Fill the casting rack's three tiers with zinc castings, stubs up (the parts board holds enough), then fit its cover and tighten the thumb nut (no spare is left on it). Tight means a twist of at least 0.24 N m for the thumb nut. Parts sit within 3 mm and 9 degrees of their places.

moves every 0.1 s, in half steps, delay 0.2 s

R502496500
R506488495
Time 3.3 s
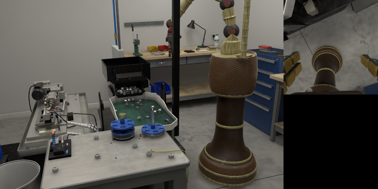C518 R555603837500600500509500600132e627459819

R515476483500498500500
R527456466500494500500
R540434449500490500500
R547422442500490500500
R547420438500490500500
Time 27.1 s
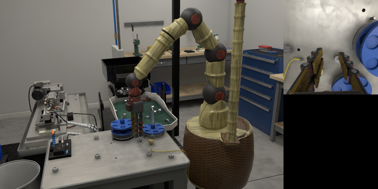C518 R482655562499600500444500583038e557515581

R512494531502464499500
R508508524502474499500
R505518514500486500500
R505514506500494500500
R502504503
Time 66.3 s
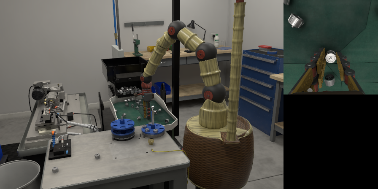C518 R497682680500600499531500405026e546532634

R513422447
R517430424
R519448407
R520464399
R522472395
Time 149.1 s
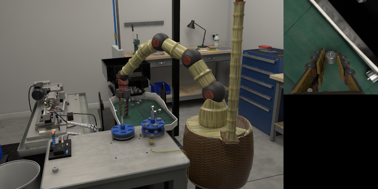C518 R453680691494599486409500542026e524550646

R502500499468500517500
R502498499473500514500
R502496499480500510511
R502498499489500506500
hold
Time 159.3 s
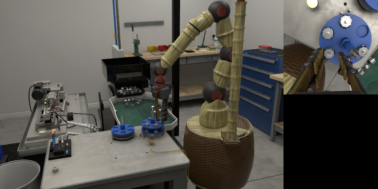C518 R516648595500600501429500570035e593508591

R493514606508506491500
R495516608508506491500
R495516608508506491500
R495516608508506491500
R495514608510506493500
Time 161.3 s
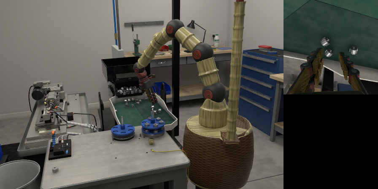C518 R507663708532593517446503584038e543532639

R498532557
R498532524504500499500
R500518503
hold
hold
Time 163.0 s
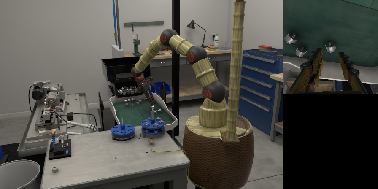C518 R505673726536591522448500585038e536544651

R502536499500494500500
R502524499
R503510498
R502502496
R502498496500500500462
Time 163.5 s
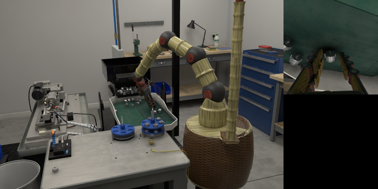C518 R505681727534591524443500582038e535548652

hold
R502498499
hold
hold
hold
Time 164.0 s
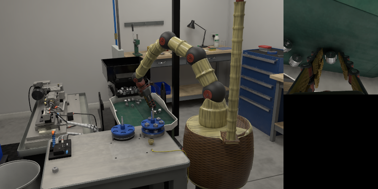C518 R505682726534591524443500582038e535548653

hold
hold
hold
hold
R502480499
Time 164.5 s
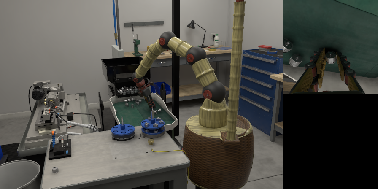C518 R505682726535591524443500582027e535548653

R498462497501502504500
R490448493499506516500
R483448488497510525500
R478462484493514530500
R475480484492514532500
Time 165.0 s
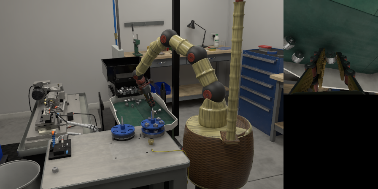C518 R504676726530592523444497583026e538543650

R473490485491514535500
R475494484491516535500
R475494484490516533500
R476494486487514533500
R475494487487514533500
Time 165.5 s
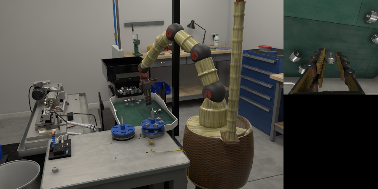C518 R497671722504599514458489590026e546536648

R475496487487516533500
R475498484487516533500
R475498484486514534500
R475502484484514532500
R475508487484514532500
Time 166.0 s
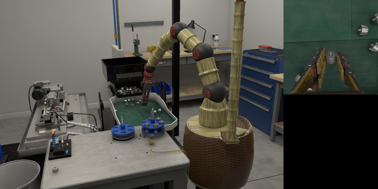C518 R490671718477597504475490596026e552535649

R476526486485512529500
R481538489488510524500
R490542493493506513500
R496532495498502507511
R501516494
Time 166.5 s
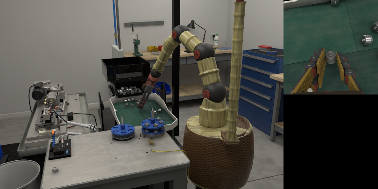C518 R484676715453588496488499599026e554540654

hold
R503498498
R502498499
hold
R502496499499500498500
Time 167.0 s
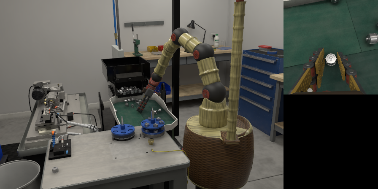C518 R483681714450586495489500599034e554544656

R503498498500500493500
R502498496502500486500
R500496497502500476500
R500496497504500469500
R502498499504500466500
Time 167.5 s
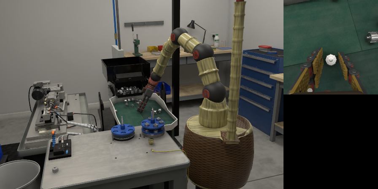C518 R483682714455589495489500599038e552543656

R503500498503500465500
R503500500505500464500
R502498499505500464500
R502496499504500472500
R503498498503500480500
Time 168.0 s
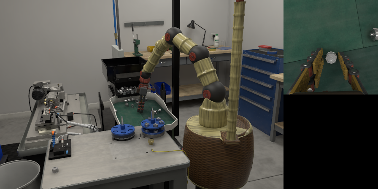C518 R483682715484599498489500599038e542543654

R504498499501500489500
hold
hold
hold
R500496497
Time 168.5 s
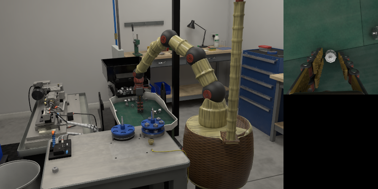C518 R483682715500600500489500599038e537545654

R500496497500500500462
hold
hold
hold
hold
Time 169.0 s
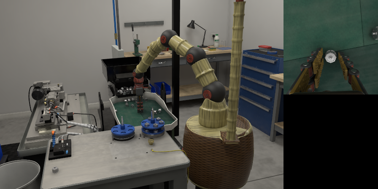C518 R483682715500600500489500599036e537546654

hold
hold
hold
hold
hold
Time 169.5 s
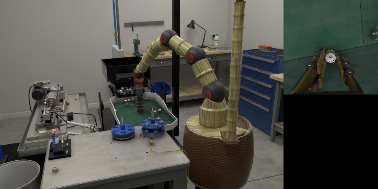C518 R483682715500600500489500599026e537546654

R502476496
R501456489500504500500
R504438462501514502500
R508436428500522500500
R509446407500530500500
R509460397499534498500
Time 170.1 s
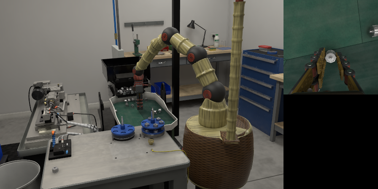C518 R483675711499600500494500600026e539540649

R508470393499536498500
R507472391497538500500
R509472390497538500500
R510472389497538500500
R510472389497536500500
